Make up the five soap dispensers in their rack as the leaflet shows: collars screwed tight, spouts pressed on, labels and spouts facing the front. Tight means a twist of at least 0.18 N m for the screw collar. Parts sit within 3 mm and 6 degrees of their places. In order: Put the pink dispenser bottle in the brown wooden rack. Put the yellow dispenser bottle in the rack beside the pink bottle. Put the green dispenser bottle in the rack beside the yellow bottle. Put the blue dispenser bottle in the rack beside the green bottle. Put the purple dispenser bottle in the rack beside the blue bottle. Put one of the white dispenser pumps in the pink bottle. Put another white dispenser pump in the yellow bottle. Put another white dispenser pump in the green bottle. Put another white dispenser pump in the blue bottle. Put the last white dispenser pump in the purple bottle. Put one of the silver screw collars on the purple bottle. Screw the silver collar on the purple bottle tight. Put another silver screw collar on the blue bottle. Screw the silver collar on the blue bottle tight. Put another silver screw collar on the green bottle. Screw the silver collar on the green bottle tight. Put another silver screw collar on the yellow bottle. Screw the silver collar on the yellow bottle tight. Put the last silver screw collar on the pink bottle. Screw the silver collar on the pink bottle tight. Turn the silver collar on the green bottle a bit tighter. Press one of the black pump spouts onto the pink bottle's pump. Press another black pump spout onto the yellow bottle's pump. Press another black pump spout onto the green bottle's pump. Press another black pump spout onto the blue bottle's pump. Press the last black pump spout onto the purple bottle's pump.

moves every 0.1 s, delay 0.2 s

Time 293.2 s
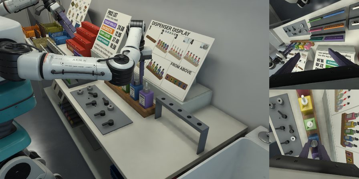C531 R501626479500600501599500516031e487573407 L411589560558578478468548582128e304561554

R500501500500518500500
R500501501500518500500
R501500501500518500500
R501501500500518500500
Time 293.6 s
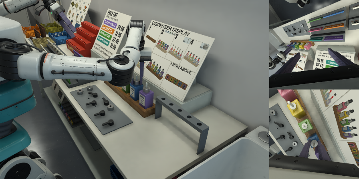C531 R501626479500600500599500488031e487574407 L412589560558578478468548582128e304561554

R500501500501517500500
R500501500500517500500
R500501500500518500500
R500500500500518500500
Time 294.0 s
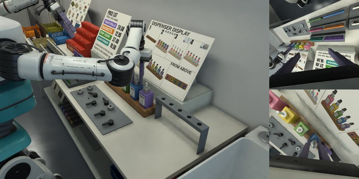C531 R501626479500600501592500461031e487574407 L412589560558578478468548582128e304561554

R500500500500496500500
hold
hold
hold
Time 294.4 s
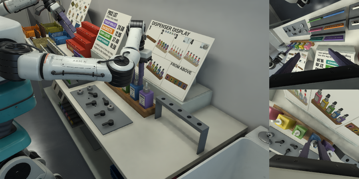C531 R501626479500600500589500455031e487574407 L412589560558578478468548582128e304561554

hold
R500500500500500500490
hold
R501500500500502500500
R501500500500504500500
R500500500500505500500
R500500500500506500500
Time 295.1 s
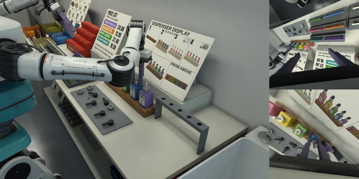C531 R501626479500600500588500453031e487574407 L412589560558578478468548582128e304561554

R500500500500506500500
R500500500500506500500
R500500500500507500500
R500500500500498500500
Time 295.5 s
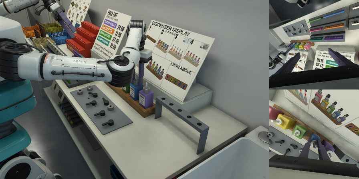C531 R501626479500600500584500446031e487575407 L412589560558578478468548582128e304561554

hold
hold
hold
hold
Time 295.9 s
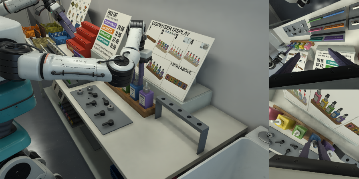C531 R501626479500600500585500447031e487575407 L412589560558578478468548582128e304561554

R500500500500500500515
hold
hold
hold
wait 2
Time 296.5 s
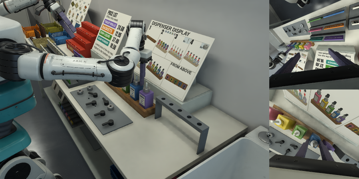C531 R501626479500600500585500447046e487575407 L412589560558578478468548582128e304561554

R500493500
R500485500
R499475500
R497470498500498500500e502479500
R488477493500493500500e503475491
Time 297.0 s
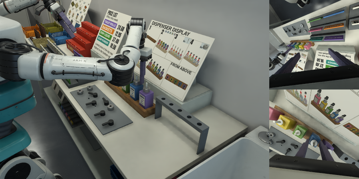C531 R501621479500600500585500447046e487572408 L412589560558578478468548582128e304561554

R477489487500487500504e502486483
R471498484500483500500
R471504484500482500500
R473511485499483501500
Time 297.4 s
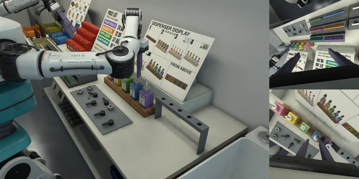C531 R494613475501600501591499459046e488566402 L412589560558578478468548582128e304561554

R475515488499483501504
R477519490500482501504
R480522491500482500497
R481524491500483500500
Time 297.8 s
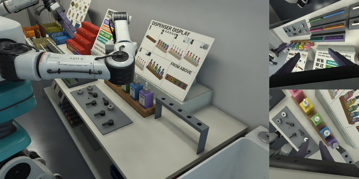C531 R482618469501600500599499486050e488569396 L412589560558578477468548582128e304561554

R481526492500483501500
R482528493500483501500
R484529494500483500500
R490530495500486500500
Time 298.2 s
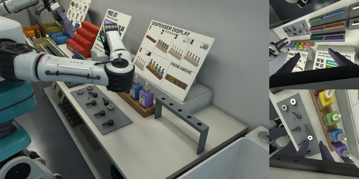C531 R474629465501600501599499513047e487573392 L412589560558578477468548582128e304561554

R495529497500489501500
R498522499500493501500
R499514500500496500500
R500507500
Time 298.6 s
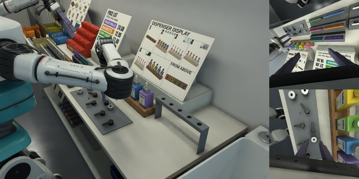C531 R470642464500600501595500533047e486577391 L412589560558578478468548582128e304561554

hold
R500500500500500500500
hold
hold
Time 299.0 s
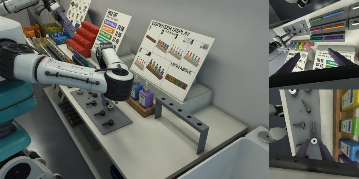C531 R470645464500600501594500535047e486578391 L412589560558578478468548582128e304561554

R500502500
R500505500500500500503
R500506500
R500506500
R501506500500500500495
R501505500
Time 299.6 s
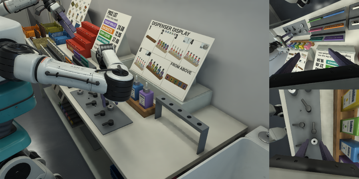C531 R470647464500600501594500535050e486579391 L412589560558578478468548582128e304561554

R500505501
R499506501
R500506500
R501505500
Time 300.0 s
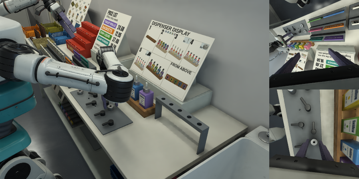C531 R470649464500600500594500535045e486579391 L412589560558578478468548582128e304561554

R501505500
R500505500
R499503500
hold
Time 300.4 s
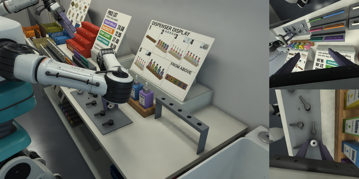C531 R470652464500600501594500535045e486580391 L412589560558578478468548582128e304561554

R500501500
hold
R500500500
R500500500500500500460
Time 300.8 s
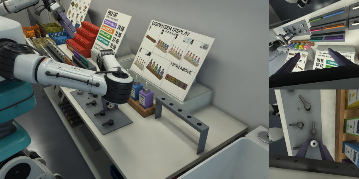C531 R470652464500600501594500535045e486580391 L412589560558578478468548582128e304561554

R500500500500500500460
R500500500500500500460
R500500500500500500460
hold
hold
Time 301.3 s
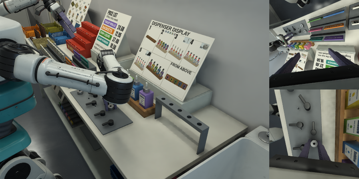C531 R470652464500600501594500535030e486580391 L412589560558578478468548582128e304561554

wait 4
R500493500
R500485500500499500500
R500476502500497500500
R501470504500493500500e503486504
R502474505499488500500
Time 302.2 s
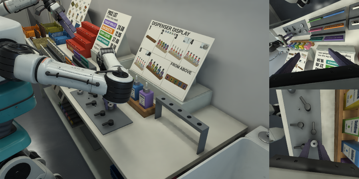C531 R470648464500600501593499536030e486578391 L412589560558578478468548582128e304561554

R502481507499484500500
R502486509500482500500
R503488509500482500500
R503489508500482500500
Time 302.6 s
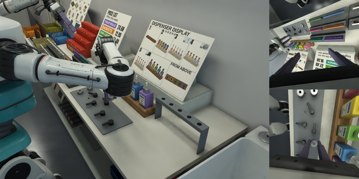C531 R471637467500600500584500554030e487574395 L412589560558578478468548582128e304561554

R502489508500482500500
R503488509500482500500
R503488509500482500500
R503489509500482499500
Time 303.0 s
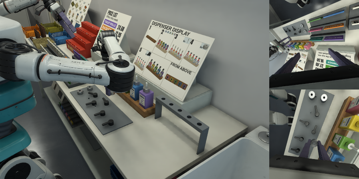C531 R472632471500600500566500575030e487573399 L412589560558578478468548582128e304561554

R503489508500482499500
R503489508500482500500
R503489508500482500500
R503489509500482500500
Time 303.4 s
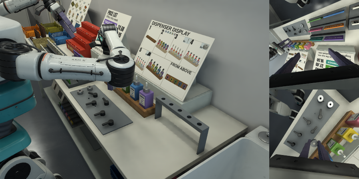C531 R473627475500600500542499591030e488571403 L412589560558578478467548582128e304561554

R503489509500482500500
R503489508500482500500
R503489508500481500500
R503489509500482500500
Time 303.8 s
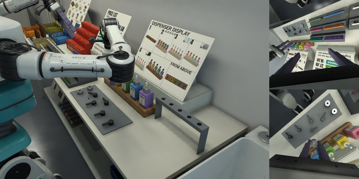C531 R475622479500600500515500599030e488569407 L412589560558578478467548582128e304561554

R503489508500482500500
R502489508500482500500
R503489509500482500500
R504489509500482499500
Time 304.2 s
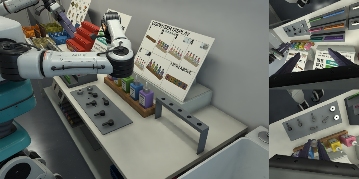C531 R476617483500600500486500599030e487567411 L412589560558578478467548582128e304561554

R505490509500482499500e499491507
R506492509500482500500e499486506 Le500498500
R507493509500482500500e499487505 Le501499500
R508494509501482500500e499492506
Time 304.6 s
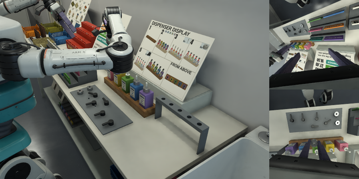C531 R478612487500600500459500591030e487562414 L412589560558578478468548582128e304560554

R509495510501482500500 Le500502500
R511497510500482500500
R513499510500482499500
R515498511500481499500
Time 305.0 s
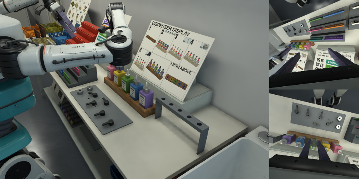C531 R481610491499600500435499576030e486561418 L411589559558578478468548582128e304561554

R515500511500482499500
R513502509500484499500
R510505507500485500500
R505507504500489500500
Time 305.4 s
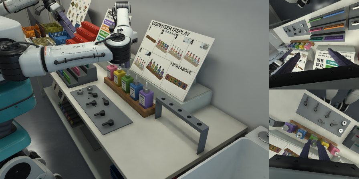C531 R487610496500600500416500555030e485560422 L412589560558578478467548582128e304560554

R501507501500493500500
R500504500
hold
hold
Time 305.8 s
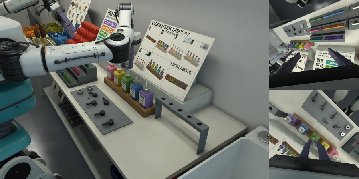C531 R489613497500600500409500542030e484561423 L412589560558578478468548582128e304560554

hold
R501502500
R502504500
R501505500
R500505500
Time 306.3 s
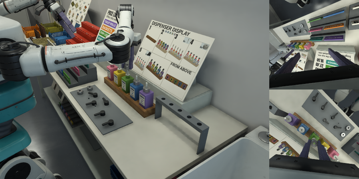C531 R490613497500600500409500542030e484562423 L412589560558578478468548582128e304560554

R500506500
R500506500
R500505500
R500505500
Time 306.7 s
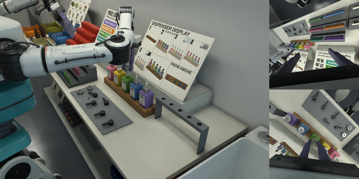C531 R490616497500600500409500542030e484563423 L412589560558578478468548582128e304560554

R500505500
R500505500
R500504500
R500503500
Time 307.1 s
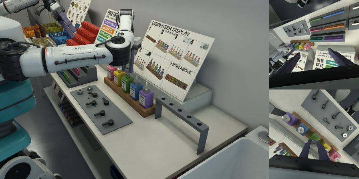C531 R490618497500600500409500542030e484564423 L412589560558578478468548582128e304560554

R500502500
R500502500
R500502500
R500502500
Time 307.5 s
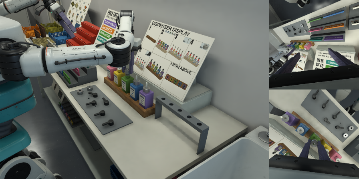C531 R490619497500600500409500542030e485564423 L412589560558578478468548582128e304560554

R500503500
R500503500
R500503500
R500503500
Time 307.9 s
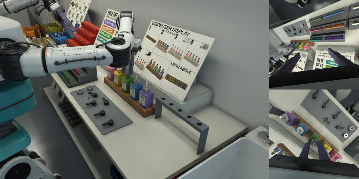C531 R490621497499600500409500542030e485565423 L412589560558578478468548582128e304560554

R500503500
hold
R500501500
R500502500
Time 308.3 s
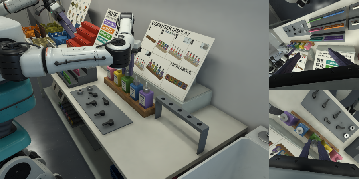C531 R490622497500600500409500542030e485565422 L412589560558578478468548582128e304560554

hold
R500502500
R500502500
R500502500
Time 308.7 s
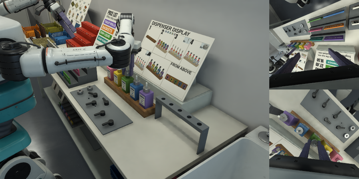C531 R490623497500600500409500542030e485566422 L412589560558578478468548582128e304560554

hold
R500502500
hold
R500502500
